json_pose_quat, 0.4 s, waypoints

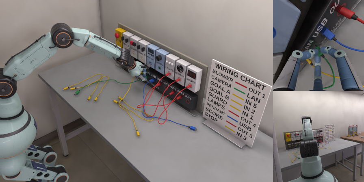R 717 -137 86, 61 9 -79, -77 -16 -62, 9, tips 0 -8 143, 14 6 146, -14 5 146. Base. Camera -138 -1333 1044, 45 67 -59, 83 -56 -1
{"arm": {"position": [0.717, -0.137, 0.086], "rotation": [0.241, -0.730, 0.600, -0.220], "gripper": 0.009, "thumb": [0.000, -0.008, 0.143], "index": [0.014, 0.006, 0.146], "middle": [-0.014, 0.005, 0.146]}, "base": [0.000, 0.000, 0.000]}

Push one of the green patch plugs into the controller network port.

{"arm": {"position": [0.720, -0.137, 0.084], "gripper": 0.000, "thumb": [0.000, -0.006, 0.142], "index": [-0.002, 0.000, 0.138], "middle": [0.002, 0.001, 0.138]}, "base": [0.001, -0.001, 0.000]}
